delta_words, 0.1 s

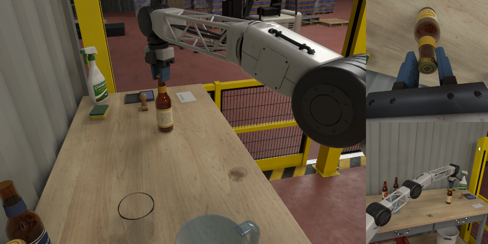R -93 303 914, 0 100 0, 74 0 -68, 30. Camera 524, -2 47 88, 100 5 0

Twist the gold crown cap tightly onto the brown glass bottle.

R down 19 away 1 tipaway 0 close 30
